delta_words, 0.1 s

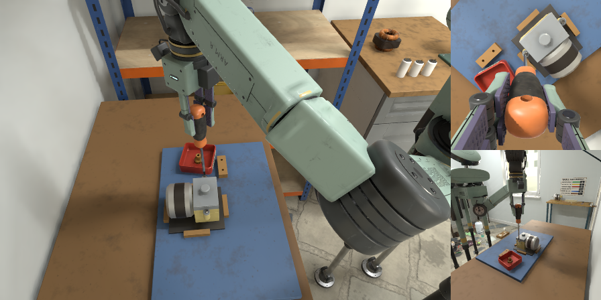R -56 375 432, 0 100 0, -60 0 -80, 31. Camera 632, 0 73 69, 100 0 0

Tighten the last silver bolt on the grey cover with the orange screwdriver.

R near 3 ccw 29 close 11
